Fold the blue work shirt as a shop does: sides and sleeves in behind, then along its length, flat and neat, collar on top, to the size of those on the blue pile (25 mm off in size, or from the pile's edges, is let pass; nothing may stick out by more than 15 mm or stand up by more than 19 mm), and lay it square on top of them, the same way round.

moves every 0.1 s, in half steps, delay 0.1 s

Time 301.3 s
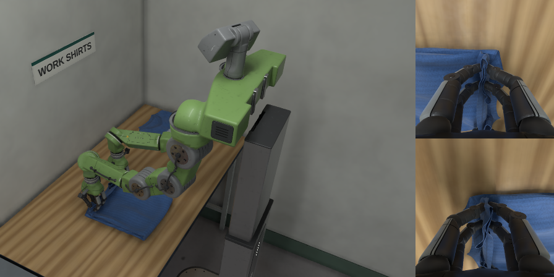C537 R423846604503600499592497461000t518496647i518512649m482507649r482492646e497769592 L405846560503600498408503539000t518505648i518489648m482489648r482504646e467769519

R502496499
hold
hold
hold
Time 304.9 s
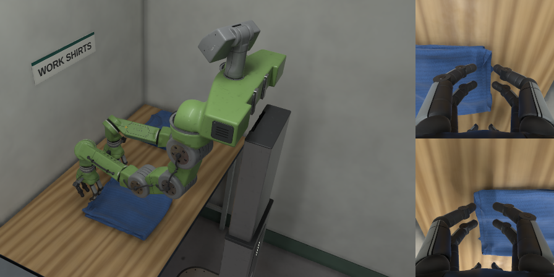C537 R417831606497600501592503461029t518478646i518522647m482523646r482478647e496766593 L399832562497600502408497539029t518522646i518477647m482478647r482522646e466766519

R517498493t500503500i500497500m500498500r500503500 L515498495t500497500i500503500m500503500r500498500
R529498485t500508500i500492500m500492500r500508500 L530498489t500492500i500508500m500508500r500492500
R538498482t500504500i500497500m500497500r500503500 L540498486t500496500i500503500m500503500r500497500
R544498479t500508497i500487496m500487496r500513496 L545498484t500492497i500513496m500513496r500487496
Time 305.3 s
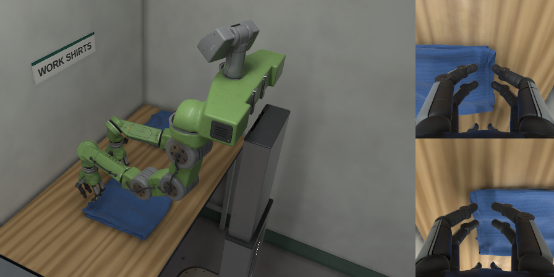C537 R422832604497600501592503461018t518483647i518517647m482518647r482483647e501769591 L404831560497600502408497539018t518517647i518482647m482483647r482518646e471769516

R547500475t500502500i500498500m500498500r500502500 L551502483499500498500t500498500i500502500m500502500r500498500
R551502476499500498500t500504501i500496501m500497501r500504501 L552504480t500496501i500504501m500504501r500497501
R555504475t500501502i500499502m500499502r500501502 L556502479t500499502i500501502m500501502r500499502
R556504473t500502501m500497501 L560504478t500498499i500504499m500504499r500497499
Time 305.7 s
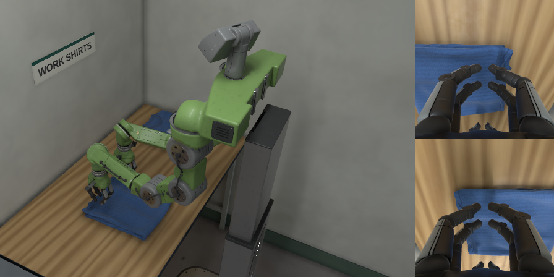C537 R433832599497600501592503461010t518487647i518513647m482514647r482487647e512773589 L415832556497600502408497539011t518513647i518486647m482487647r482514647e481773511

R560506469499500498500t500511495i500484493m500484493r500516493 L565506478498500499500t500486493i500521490m500521490r500479490
R562506471t500501500i500499500m500498500r500501500 L564506477t500499500i500501500m500501500r500499500
R562508471 L564506477499500498500t500495499i500507498m500507498r500493498
R560508471498500499500 L564508477499500496500t500491496i500513494m500514493r500487494
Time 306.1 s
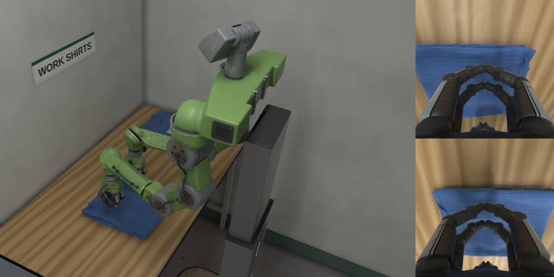C537 R447833592498600501592503461002t518490646i518508646m482509646r482492646e525776586 L429833551498600501408498539000t518509645i518493645m482493645r482508645e492776504

R560510471 L562510477t500502502i500495502m500496502r500503502
R558512472499500496500 L558512478t500504502m500494502
R557512474 L556512479
R553512476 L554512478499500498500r500503501
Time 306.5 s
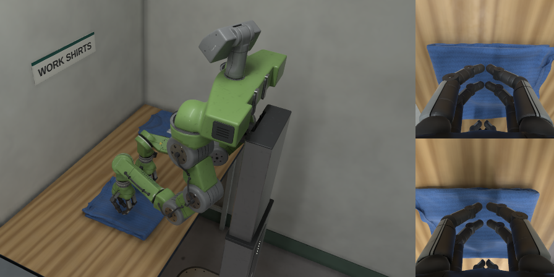C537 R459836586499600500592501461006t518489647i518511647m482511647r482489647e537778585 L442836546499600500408499539005t518511647i518490646m482490646r482510646e502777496

R550514479 L552514478
R546516480 L549516481
R543524483 L543522483
R539530484 L537530485
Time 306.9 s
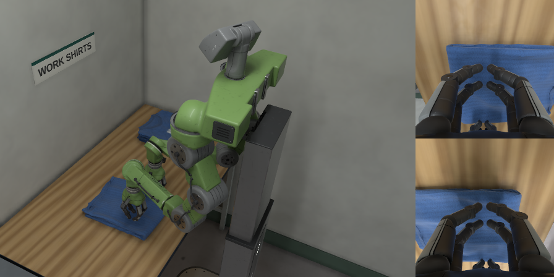C537 R470840582499600500592501461006t518489647i518511647m482511647r482489647e547779585 L453840542499600500408499539006t518511647i518489647m482489646r482511647e510778490

R531532486 L531534486
R528532489 L528532488
R522528489 L522528491
R517522493 L517522493
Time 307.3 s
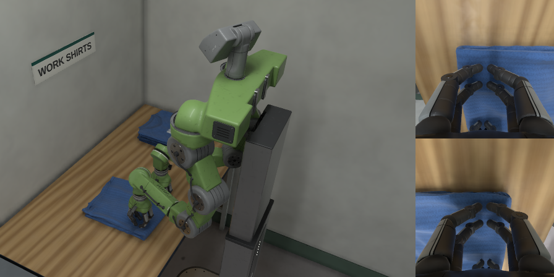C537 R476847579500600500592501461006t518489647i518511647m482511647r482489647e552780586 L459847539499600500408500539006t518511647i518489647m482489646r482511647e514779485

R511514497 L511512495
hold
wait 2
Ri500501500 L500500500
L500502500
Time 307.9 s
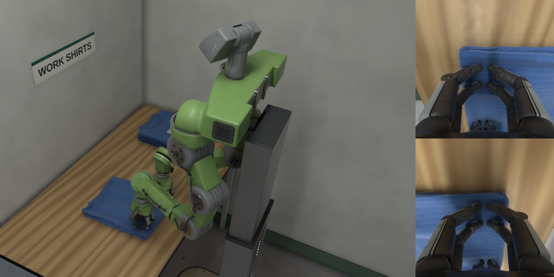C537 R477849579499600500592500461006t518489647i518511647m482511647r482489647e554780586 L460848539500600500408500539006t518511647i518489647m482489646r482511647e514779485

L502502499
R502502499 L502502499
hold
L500502500
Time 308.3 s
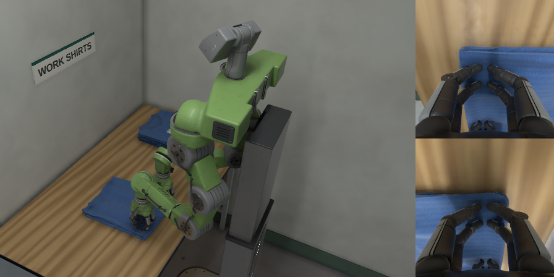C537 R477849579499600500592500461007t518489647i518511647m482511647r482489647e554780586 L460849539500600500408500539006t518511647i518489647m482489646r482511647e514779485

hold
L502502499
L502502499
L502502499
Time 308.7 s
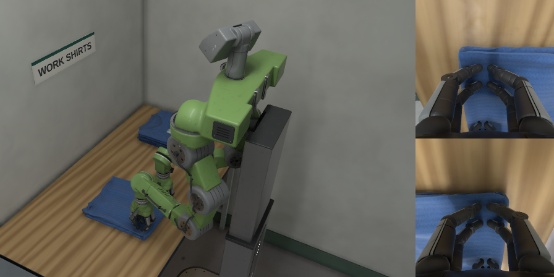C537 R477849579499600500592501461007t518489647i518511647m482511647r482489647e554780586 L460850539500600500408500539006t518511647i518489647m482489646r482511647e514779485

hold
R500502500 L500502500
hold
R502500499 L502502499
Ri500501500
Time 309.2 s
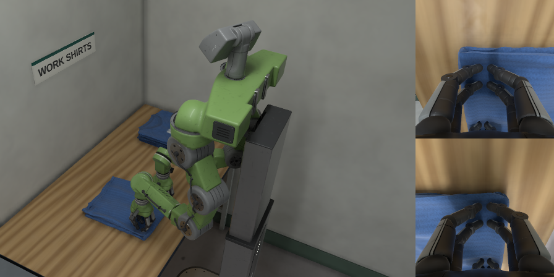C537 R477849579499600500592501461007t518489647i518511646m482511647r482489647e554780586 L460850539500600500408500539006t518511647i518489647m482489646r482511647e514779485

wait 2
R500502500 L502502499
R500506500499502498500i500502501
R500508500t500500499 L500502500499500498500
R500506500 L500504500
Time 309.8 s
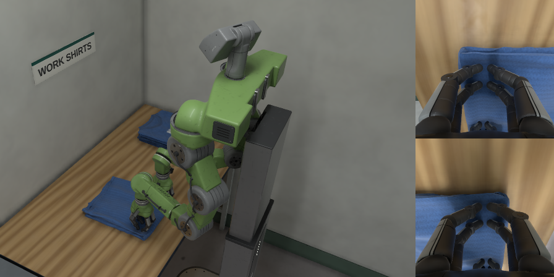C537 R477850579500600500592500460007t518489647i518511647m482511647r482489647e553780586 L460850539500600500408500539006t518511647i518489647m482489646r482512647e514779485

R502504499
Lm500499501
Rr500499500 L502500499
Rt500500501m500501500
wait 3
